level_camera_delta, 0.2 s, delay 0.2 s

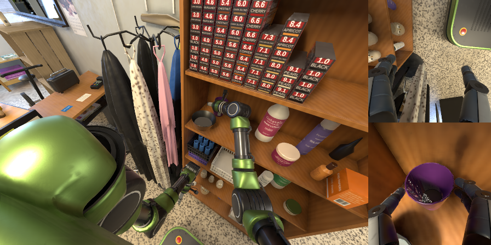R 211 489 631, 23 55 80, 96 0 -27, 99, tips 0 -59 145, 12 58 147, -12 58 147. L 10 995 315, 0 100 0, -58 0 -82, 126, tips 0 75 145, 12 -74 147, -12 -74 147. Camera 1598, 0 71 71, 100 0 0

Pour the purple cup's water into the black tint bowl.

R492490469501500500501t500499500i500501500m500501500 L500500500500500500500
